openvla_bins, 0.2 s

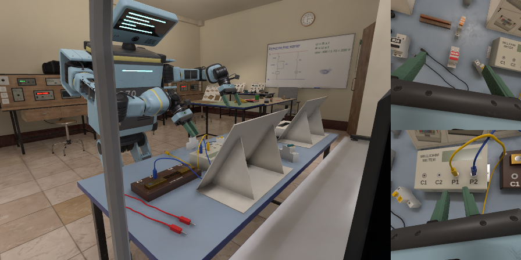R -4 17 1000, 57 82 -7, -51 29 -81, 26. L 226 -152 1218, 37 92 -13, -69 18 -70, 110. Base. Camera 390, -1 -97 -24

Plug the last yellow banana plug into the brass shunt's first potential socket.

102 109 138 172 127 169 60 128 128 128 128 128 128 255 128 128 128
